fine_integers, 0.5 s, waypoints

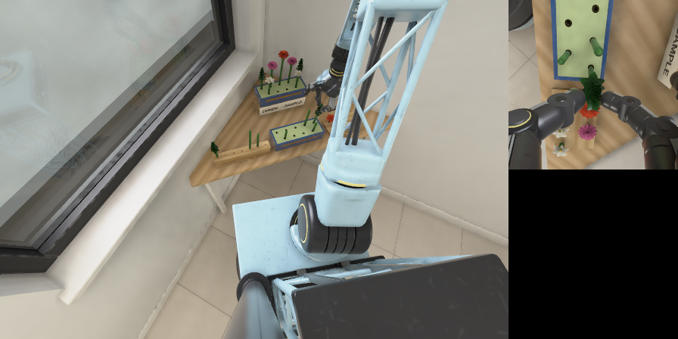R 602 -216 959, 4 1 -100, 98 18 4, 16, tips 0 -21 175, 30 94 176, 0 19 178, -30 94 176. Camera 1 193 1667, 42 -7 -90, -16 -99 0
60221,-21566,95894,19927,23974,464,1629,0,-2100,17521,3034,9394,17599,0,1860,17755,-3034,9376,17616

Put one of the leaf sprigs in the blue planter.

60135,-21521,95182,19914,23973,465,2439,0,-2640,17534,3034,10044,17299,0,2399,17780,-3034,10026,17316
